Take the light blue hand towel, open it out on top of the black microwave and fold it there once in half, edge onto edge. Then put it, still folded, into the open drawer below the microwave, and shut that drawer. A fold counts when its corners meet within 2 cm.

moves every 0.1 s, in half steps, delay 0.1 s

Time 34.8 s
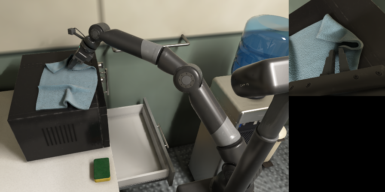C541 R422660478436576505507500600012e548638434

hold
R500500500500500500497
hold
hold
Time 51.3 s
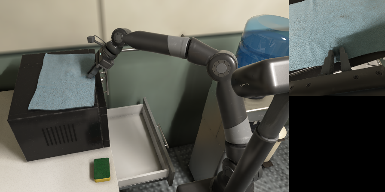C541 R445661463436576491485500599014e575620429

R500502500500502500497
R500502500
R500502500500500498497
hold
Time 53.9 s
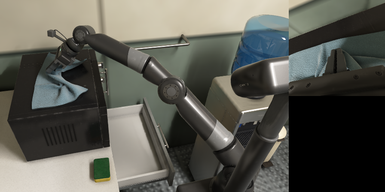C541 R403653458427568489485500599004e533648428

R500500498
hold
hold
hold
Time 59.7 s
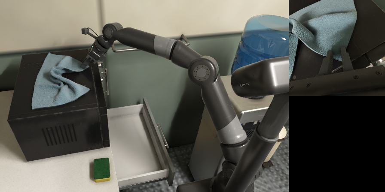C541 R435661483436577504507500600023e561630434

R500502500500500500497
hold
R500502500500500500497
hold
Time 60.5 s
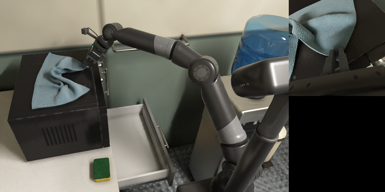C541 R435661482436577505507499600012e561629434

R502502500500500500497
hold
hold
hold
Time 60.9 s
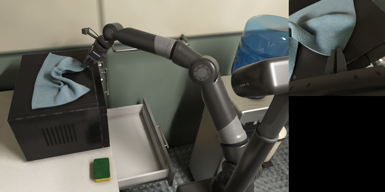C541 R435661482436576504507500600004e562629434

hold
R493466505500500500507
R484434509500502500500
R471420510501504504500
R460424514502504511500
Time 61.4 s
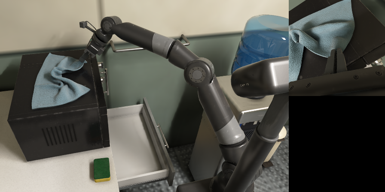C541 R433654483436576505507500600004e558632434

R452438520502506519500
R445452525503508525500
R439470527503508531500
R432488528505508534500
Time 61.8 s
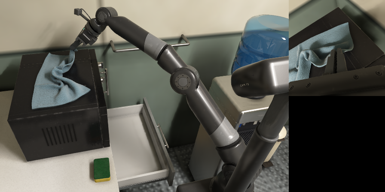C541 R422640488426566509512500599004e545641435

R436506529506508530500
R439522525505508524500
R450536522503506515500
R462538516502504509500
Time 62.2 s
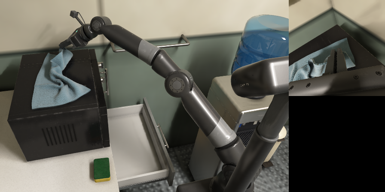C541 R409643494415551515518500598004e541647436

R466534515502504509500
R468530515502504511500
R479518510502504509500
hold
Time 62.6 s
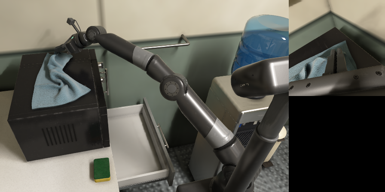C541 R402650496413545518520500598004e537653438

R500498500
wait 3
R500500500500500500522
hold
hold
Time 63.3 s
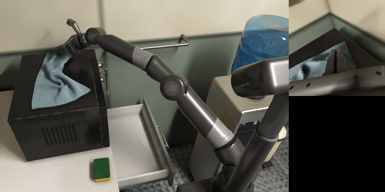C541 R401650497412544519521500598004e537652438

hold
hold
hold
hold
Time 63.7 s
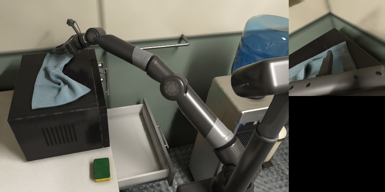C541 R401651497412544519521500598026e537652438

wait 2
R506492499
R513486497
R526470492e534468505
R540456486
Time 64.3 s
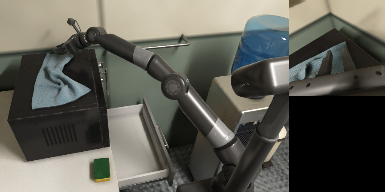C541 R403649497412544519521500598026e539651438

R551442474499498496500
R555436457498494489500
R557432447497494485500
R557430445497494485500
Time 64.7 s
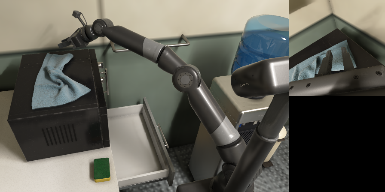C541 R412638491413547517519500598026e549639436

R556432443497494485500
R558432443497494485500
R558430443497494485500
R557430445497492485500
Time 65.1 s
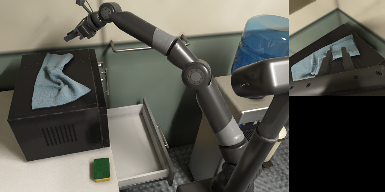C541 R425623479418556513515499599026e555630429

R556432443497492485500
R556432443497494485500
R540452460498496489500
R516480483
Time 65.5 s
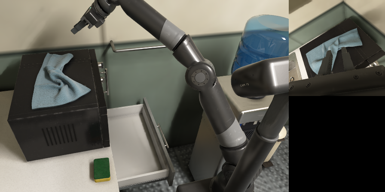C541 R437608467424565508510500599026e555626423

R502498498
hold
hold
R503522488500496498500
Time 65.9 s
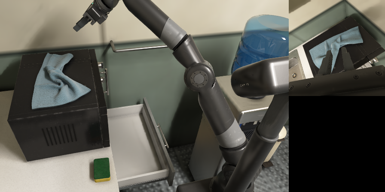C541 R439606465425566507509500600026e554626422

R511552470499492494500
R517572459499490494500
R518582455500488492500e573460485
R519584451500486492500
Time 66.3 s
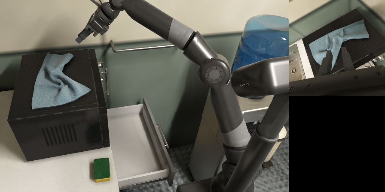C541 R441617458428569503503500600026e566619420

R519584451500486492500
R519584451500486492500
R519584451500486490500
R516584454500488490500
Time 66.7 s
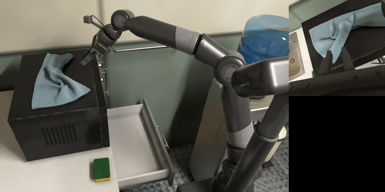C541 R445636448432573495493500600026e577614416

R508584457500488492500
R497582469
R484574482500496498500
R477560493e485512521
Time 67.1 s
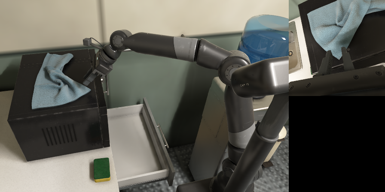C541 R446654439436576491486500599026e580612414

R482540498
R490522500
hold
hold
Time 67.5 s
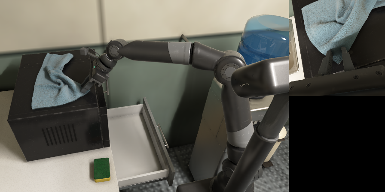C541 R443661439436576491486500599026e577614417

R500502500498500500497
hold
hold
hold
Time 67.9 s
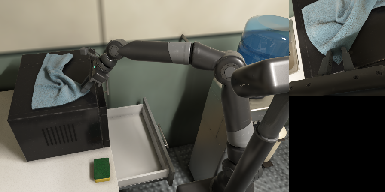C541 R443661439436576490486500599026e577614417

R500502500500500498497
hold
R500502500500500500497
hold
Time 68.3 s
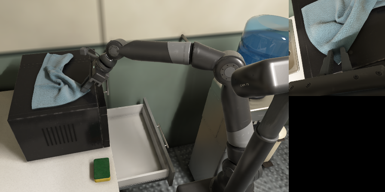C541 R443661439436577491486500599017e577614417

R500502500500500500497
hold
R500502500500500500497
hold
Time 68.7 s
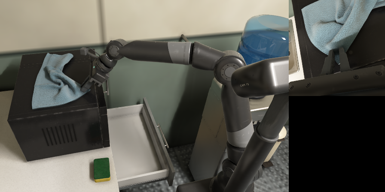C541 R443661439436576491486500599012e577614417

R500502498500500498497
hold
R500502500500500500497
hold
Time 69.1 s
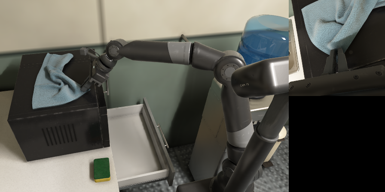C541 R443661439436577491486500599008e577614417

hold
hold
R493470496
R485438493
R477424485500498500500
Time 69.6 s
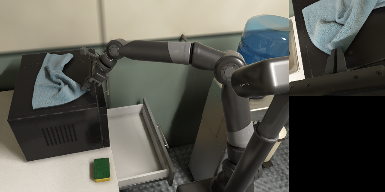C541 R443661439436576491486500599004e576614417

R469430483500496500500
R458438476500494500500
R451446473500494500500
R441460469500494500500
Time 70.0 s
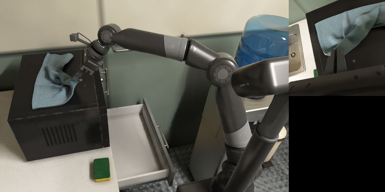C541 R435644435437577489483500599004e569617417

R436476463500494500500
R433496462500492500500
R434512463500492500500
R443526469500494500500
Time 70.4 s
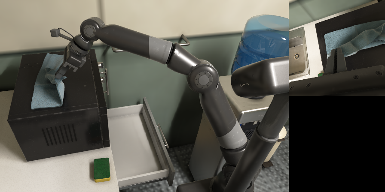C541 R422638428438577486478500598004e553625417

R456530476500496502500
R465534482500496502500
R469536483
R469536481500496500500
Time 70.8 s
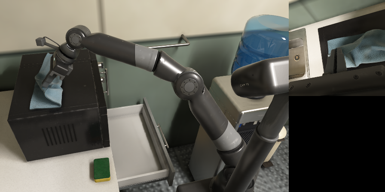C541 R413644422438577484475500597004e543632416

R469528481
R480516489
hold
hold
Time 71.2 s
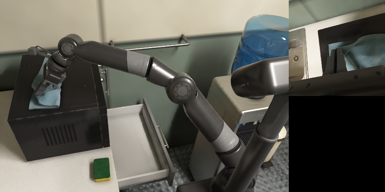C541 R406651419439577482472500596004e537636415

hold
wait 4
R500498500500498500522
hold
R500500500500500500500
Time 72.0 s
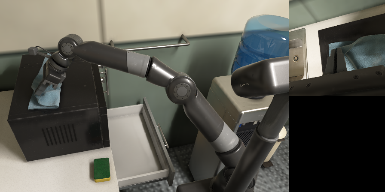C541 R406651419438577482472500596004e537636415

hold
hold
hold
hold
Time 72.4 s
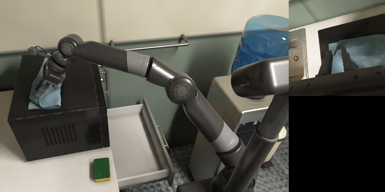C541 R406651419438577482472500596026e537636415

hold
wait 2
R502496500
R506490501
R513474505e507496506
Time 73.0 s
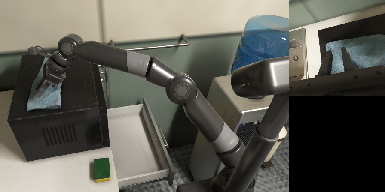C541 R406650419438577482472500596026e537636415

R523454509
R532442521500504502500
R540440542499510504500
R546442561499514504500
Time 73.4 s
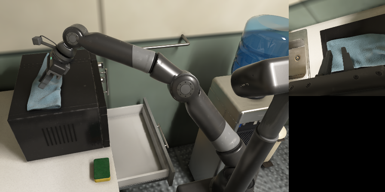C541 R412641422437576483474500597026e540634415

R548442568499516504500
R548442570501518506500
R550442570501518506500
R550444570499516506500
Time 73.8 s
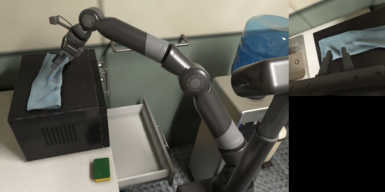C541 R422628437433573491486499599026e549628418

R548444572499516506500
R548442572501518506500
R550442570501518506500
R550442570499518506500
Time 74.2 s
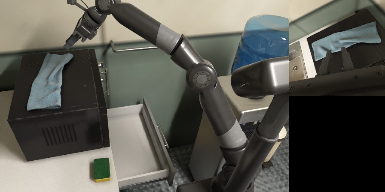C541 R433616453429570500499499600026e555625420

R549442572499518506500
R537456555501514504500
R519478527
hold
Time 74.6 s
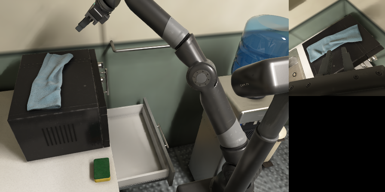C541 R442605465427567508510500599026e556625422

hold
hold
hold
R476528505500496502540
R453556508499492504540
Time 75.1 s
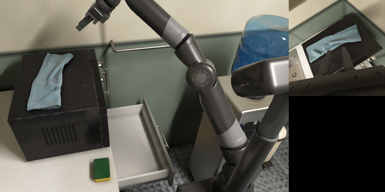C541 R442606466427568508510500599026e556625422

R444570512499490504540
R446564511501488504540
R444568512499488504540e479532530
R444566510499490506540
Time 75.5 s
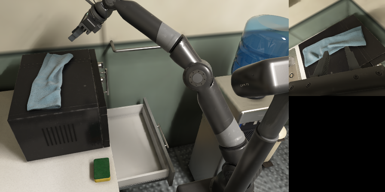C541 R431619468425566502503500600046e553629426

R446566513501490506535
R444566510501490504500
R444568510499490504500
R447564509499490504500
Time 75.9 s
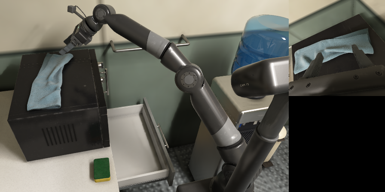C541 R419633470422563496495500600082e547637432

R457562509500492502500
R469558503500494498500
R479554503501498494500
R484552500502500492500
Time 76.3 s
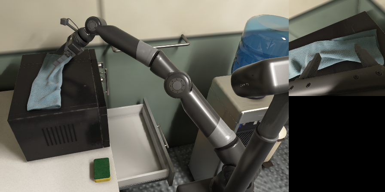C541 R410647472422562491489500599090e539647434

R491544502502500492500
R495538503502500492500
R496530501501500494500
R498524500499500494500
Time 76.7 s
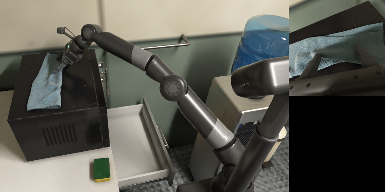C541 R407657472426567492489500599090e535651434

R500514500
hold
hold
R518502500501500496500
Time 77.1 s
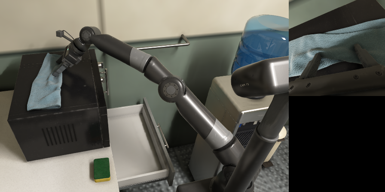C541 R407660472428569492489500599090e534652434

R534502502502500492500
R542500503502500490500
R541502501500500490500
R543500501500500490500
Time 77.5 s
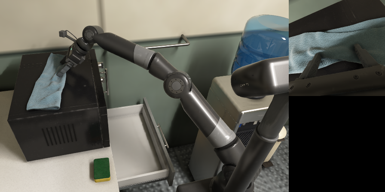C541 R412660472431572492489500599090e540646435

R540498503500500490500e533474507
R534490503
R524476501501500496497
R515458499501500496500
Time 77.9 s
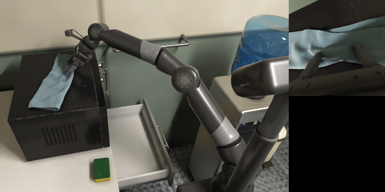C541 R421659473435576493489500599090e547641436

R513444499500502498500
R526430502500508502500
R542416503499512504500
R552406503501514504497
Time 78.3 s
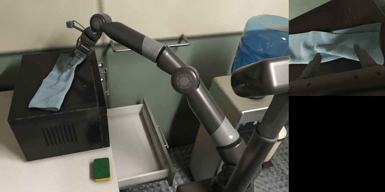C541 R425648473436576494492500600087e547639434

R552408503501514504500
R554408504499516504497
R552410503499516504500
R553410502501514504497
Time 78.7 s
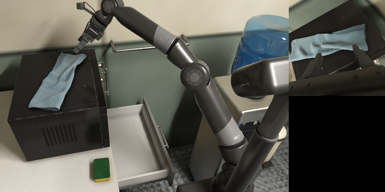C541 R436628474433574502503500600081e554631429

R549414503502514502500
R531446501500508502497
hold
R502500502500500500497
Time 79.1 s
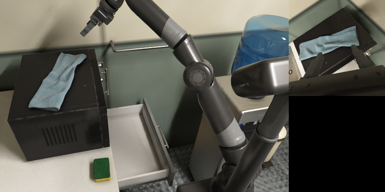C541 R446612474432572508512500599075e555628426

hold
R500500500500500500497
hold
R500500500500500500497
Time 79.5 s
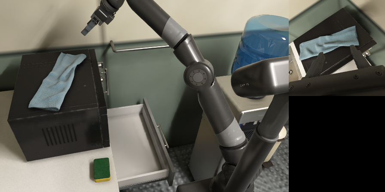C541 R446612474432572508512500599069e555628426

hold
R500500500500500500497
hold
R500498500500500500497
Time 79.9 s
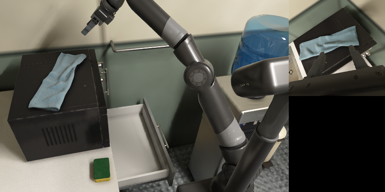C541 R446612474432572508512500599063e555628426

hold
R500500500500500500497
hold
R500498500500500500497
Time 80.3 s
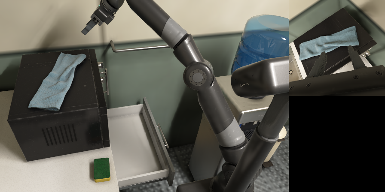C541 R446612474432573508512500599057e555628426

R500500500
R500500500500500500497
hold
R500500500500500500497
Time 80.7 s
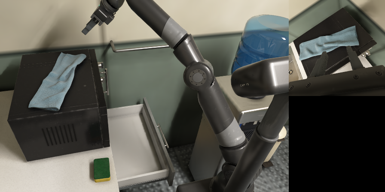C541 R446612474432572508512500599051e555628426

hold
R500498500500500500497
hold
R500500500500500500497
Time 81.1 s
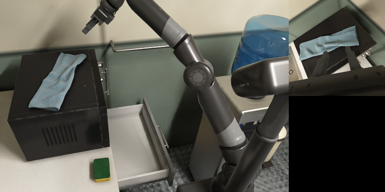C541 R446612474432572508512500599045e555628426

hold
R500500498500500500497
hold
R500498500500500500497
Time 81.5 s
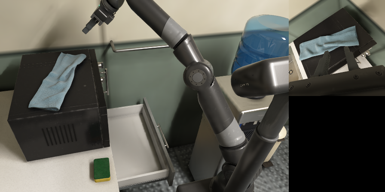C541 R446612474432573508512500599039e555628426

hold
R500500500500500500497
hold
R500500500500500500497
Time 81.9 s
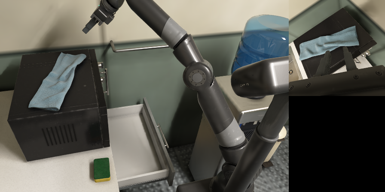C541 R446612474432573508512500599033e555628426

R487518513500500502500
R466546531501500504497
R453568545501502506500
R450570548502502509500
